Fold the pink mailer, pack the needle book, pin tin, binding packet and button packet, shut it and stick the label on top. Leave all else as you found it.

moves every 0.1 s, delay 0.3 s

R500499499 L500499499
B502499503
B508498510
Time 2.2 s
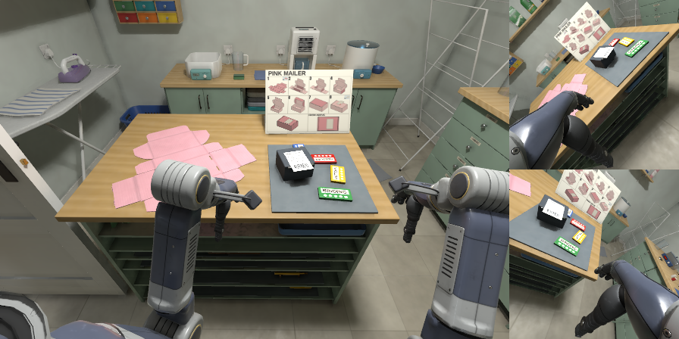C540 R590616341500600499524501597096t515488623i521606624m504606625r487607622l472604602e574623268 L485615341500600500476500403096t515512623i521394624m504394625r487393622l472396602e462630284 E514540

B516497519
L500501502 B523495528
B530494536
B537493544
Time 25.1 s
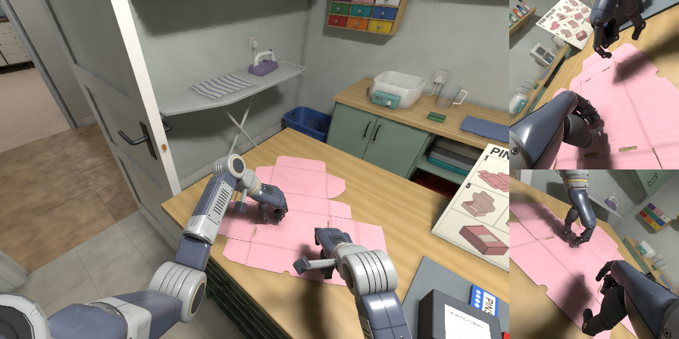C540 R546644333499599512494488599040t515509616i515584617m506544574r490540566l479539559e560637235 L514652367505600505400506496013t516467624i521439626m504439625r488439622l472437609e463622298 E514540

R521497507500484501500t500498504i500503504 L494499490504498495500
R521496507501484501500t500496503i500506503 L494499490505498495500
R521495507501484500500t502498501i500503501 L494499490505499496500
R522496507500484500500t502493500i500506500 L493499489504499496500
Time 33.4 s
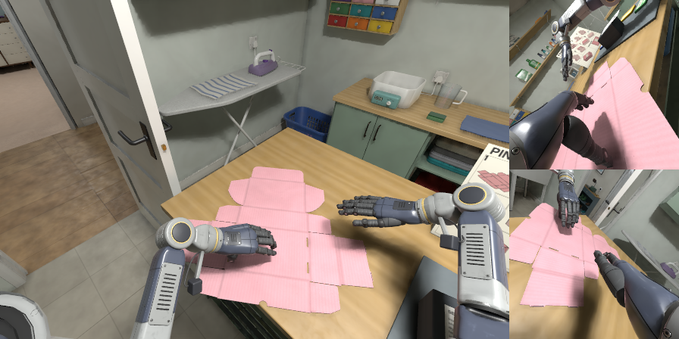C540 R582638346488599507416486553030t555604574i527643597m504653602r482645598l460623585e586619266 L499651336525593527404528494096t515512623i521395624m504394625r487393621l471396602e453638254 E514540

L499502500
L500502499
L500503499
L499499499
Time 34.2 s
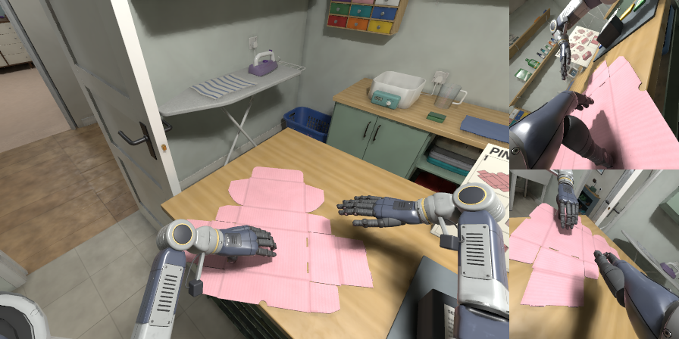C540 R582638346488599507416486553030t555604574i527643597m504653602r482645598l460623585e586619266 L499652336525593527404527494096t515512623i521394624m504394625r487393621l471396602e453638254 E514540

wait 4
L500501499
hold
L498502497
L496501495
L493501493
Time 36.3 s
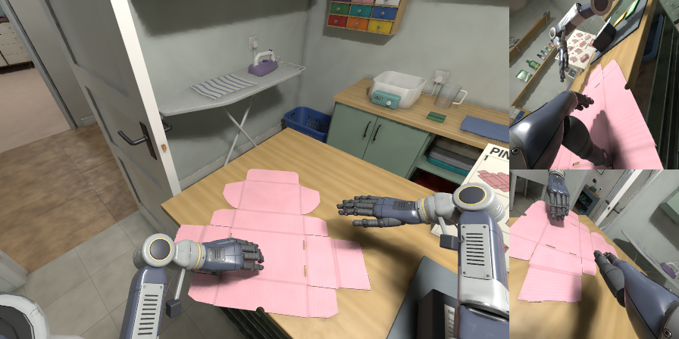C540 R582638346488599507416486553030t555604574i527643597m504653602r482645598l460623585e586619266 L490653326525593528404527494096t514511623i521394624m504394625r487393621l471396602e453637243 E514540

L495504494
L496504495t502500500
Lt499498500
L499502499t503498501
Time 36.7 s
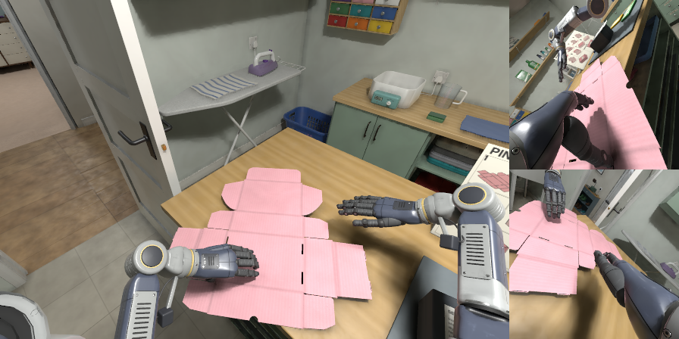C540 R582638346488599507416486553030t555604574i527643597m504653602r482645598l460623585e586619266 L487654323525593528404527494096t516512622i521394624m504394625r487393621l471396602e453637239 E514540

Lt499497501
Lt498497501
Lt502497500
Lt502498500
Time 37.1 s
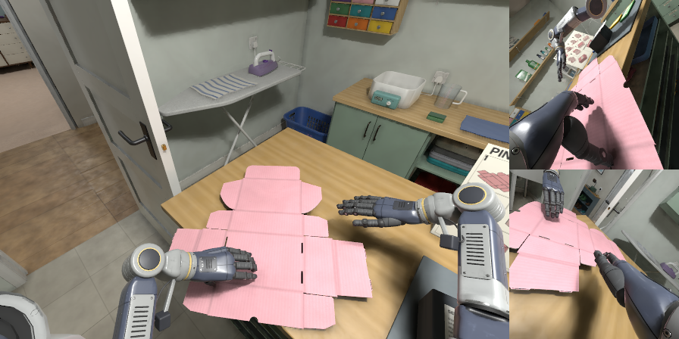C540 R582638346488599507416486553030t555604574i527643597m504653602r482645598l460623585e586619266 L486655322525593527404527494096t517511622i521394624m504394625r487393621l471396602e453637239 E514540

Lt498497500
L500501499t503498501
Lt502498501
Lt499498501
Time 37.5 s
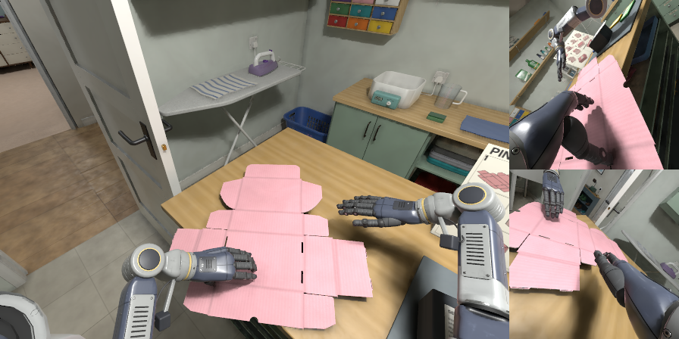C540 R582638346488599507416486553030t555604574i527643597m504653602r482645598l460623585e586619266 L486655322525593527404527493096t516510622i521394624m504394625r487393621l471396602e453637239 E514540

Lt503498501
R500502502500501500500 Lt502498500
R500505506501502501500 Lt501498501
R500510511502503502500 Lt503499501
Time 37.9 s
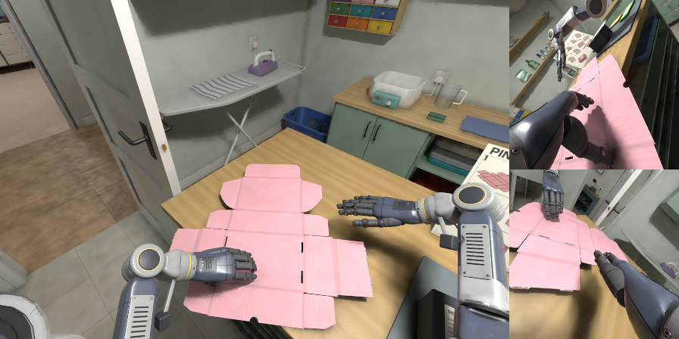C540 R582638346488599507416486553030t555604574i527643597m504653602r482645598l460623585e586619266 L486655322525593527404527493096t516510622i521394624m504394625r487393621l471396602e453637239 E514540

R501515515502505503500 Lt502498501
R501518518503506503500
R501518519503506503500 Lt502498500
R500519519503506503500 Lt501498500
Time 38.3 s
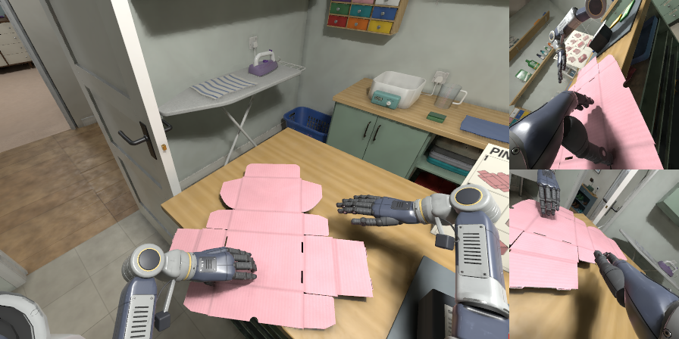C540 R582642350486599509419483556030t555604574i527643597m504653602r483645598l460623585e585619267 L486655322525593527404527494096t516510623i521394624m504394625r487393621l471396602e453637239 E514540

R500519518503506503500 Lt502498500
R499521514503505502500
R497524510502503501500
R496526507501502501500 Lt501498501
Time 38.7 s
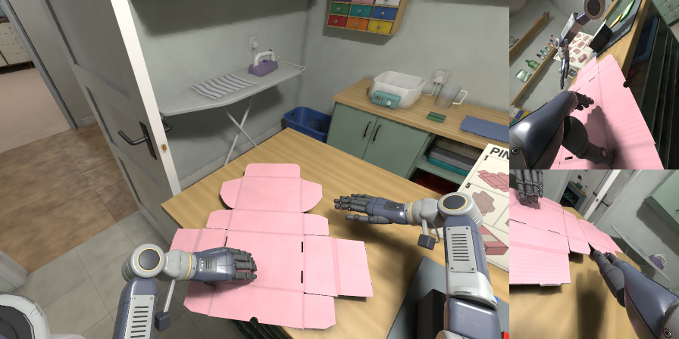C540 R582652360481597515426476563030t555604574i527643597m504653602r483645598l460623585e584618269 L486655322525593527404527494096t516510622i521394624m504394625r487393621l471396602e453637239 E514540

R495524506 Lt500498501
R490519508 Lt498498501
R485511512 Lt502499500
R481505516
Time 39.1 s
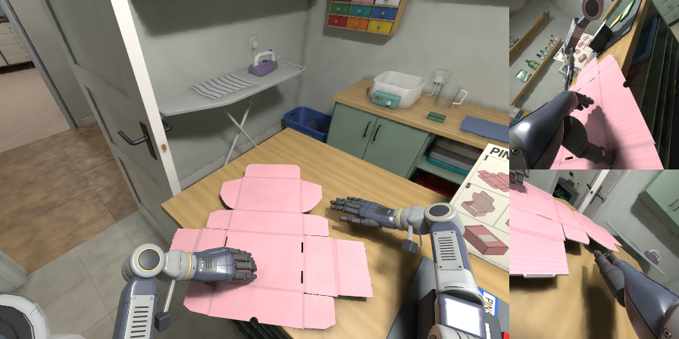C540 R581662364480597517429474565030t555604574i527643597m504653602r483645598l460623585e582618271 L486655322525593527404527494096t516510622i521394624m504394625r487393621l471396602e453637239 E514540

R479502518 Lt501498500
R479501517 Lt498498500
R480501516 Lt502498501
R483500514
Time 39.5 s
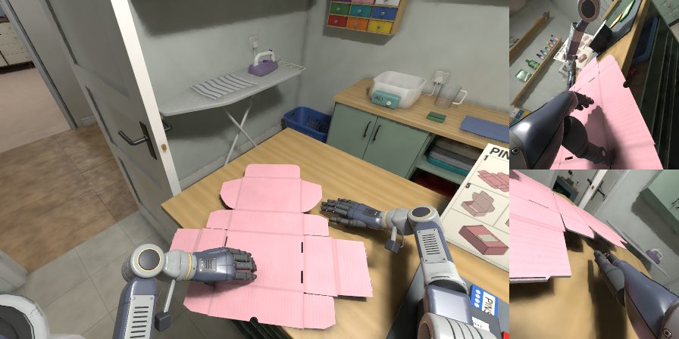C540 R574667370480597517429474565030t555604574i527643597m504653602r483645598l460623585e579614277 L486655322525593527404527493096t516510622i521394624m504394625r487393621l471396602e453637239 E514540

R487500511
R493500506 Lt498498500
R497499501 Lt502499500
hold
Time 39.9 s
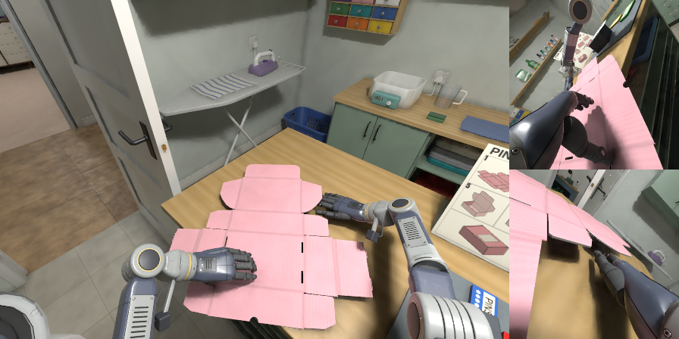C540 R566667377480597517429474565030t555604574i527643597m504653602r483645598l460623585e576609283 L486655322525593527404527493096t516510622i521394624m504394625r487393621l471396602e453637239 E514540

Lt502499501
Lt500498501
R500499499 Lt502499500
hold
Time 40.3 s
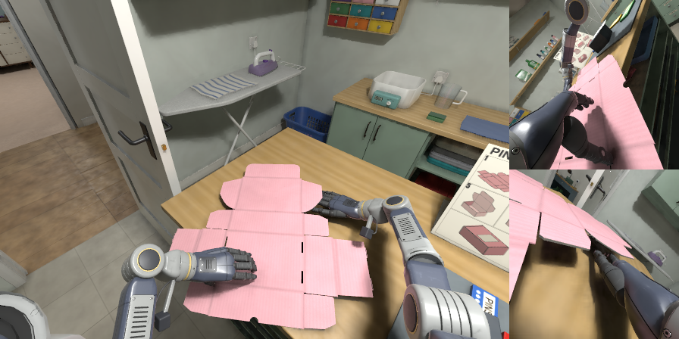C540 R565667378481597517429474565030t555604574i527643597m504653602r483645598l460623585e576608283 L486655322525593527404527493096t516510622i521394624m504394625r487393621l471396602e453637239 E514540

L500499499t498496501i500502501m500502501r500502500l500501501
L501493500t502497501m500502500
Ri500499501 L501487500t500494503i500504501m500505500r500506500l501503502
Ri500501500 L503483502500498499500t500498502i500505501m500505500r500506500
